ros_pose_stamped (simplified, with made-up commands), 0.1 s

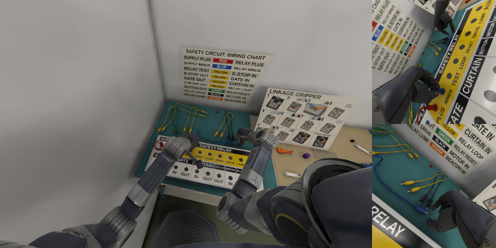R 446 -388 33, 2 8 -100, 97 -25 0, 13, tips 14 27 125, 15 66 125, 7 44 74, -10 40 66, -22 39 59. L 435 -103 77, 19 9 -98, -61 79 -5, 0, tips 12 -40 124, 24 -54 125, 5 -54 125, -10 -41 61, -21 -39 55. Base. Head -11 52. Camera 103 -15 708, 61 -12 -78, -19 -98 0
right_pose: {position: {x: 0.4462, y: -0.3880, z: 0.0332}, orientation: {x: -0.789, y: -0.613, z: -0.032, w: 0.026}}
right_gripper: {position: 0.0127}
right_thumb: {thumb_x: 0.0144, thumb_y: 0.0273, thumb_z: 0.1248}
right_index: {index_x: 0.0152, index_y: 0.0662, index_z: 0.1254}
right_middle: {middle_x: 0.0067, middle_y: 0.0438, middle_z: 0.0738}
right_ring: {ring_x: -0.0101, ring_y: 0.0402, ring_z: 0.0659}
right_little: {little_x: -0.0217, little_y: 0.0394, little_z: 0.0593}
left_pose: {position: {x: 0.4351, y: -0.1025, z: 0.0766}, orientation: {x: -0.323, y: 0.941, z: 0.011, w: 0.104}}
left_gripper: {position: 0.0000}
left_thumb: {thumb_x: 0.0124, thumb_y: -0.0402, thumb_z: 0.1244}
left_index: {index_x: 0.0239, index_y: -0.0539, index_z: 0.1254}
left_middle: {middle_x: 0.0054, middle_y: -0.0537, middle_z: 0.1250}
left_ring: {ring_x: -0.0096, ring_y: -0.0410, ring_z: 0.0614}
left_little: {little_x: -0.0213, little_y: -0.0395, little_z: 0.0554}
base: {forward: 0.0000, left: 0.0000, turn_left: 0.000}
head: {pan: -0.192, tilt: 0.899}

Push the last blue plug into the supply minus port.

right_pose: {position: {x: 0.4469, y: -0.3882, z: 0.0334}, orientation: {x: -0.789, y: -0.613, z: -0.032, w: 0.027}}
right_gripper: {position: 0.0129}
right_thumb: {thumb_x: 0.0146, thumb_y: 0.0266, thumb_z: 0.1248}
right_index: {index_x: 0.0152, index_y: 0.0663, index_z: 0.1253}
right_middle: {middle_x: 0.0066, middle_y: 0.0439, middle_z: 0.0736}
right_ring: {ring_x: -0.0101, ring_y: 0.0403, ring_z: 0.0653}
right_little: {little_x: -0.0209, little_y: 0.0395, little_z: 0.0596}
left_pose: {position: {x: 0.4326, y: -0.1001, z: 0.0612}, orientation: {x: -0.322, y: 0.941, z: 0.020, w: 0.096}}
left_thumb: {thumb_x: 0.0156, thumb_y: -0.0477, thumb_z: 0.1221}
left_index: {index_x: 0.0232, index_y: -0.0513, index_z: 0.1247}
left_middle: {middle_x: 0.0056, middle_y: -0.0506, middle_z: 0.1239}
left_ring: {ring_x: -0.0097, ring_y: -0.0413, ring_z: 0.0614}
left_little: {little_x: -0.0211, little_y: -0.0399, little_z: 0.0549}
base: {forward: 0.0001, left: 0.0001, turn_left: 0.000}
head: {pan: -0.190, tilt: 0.898}
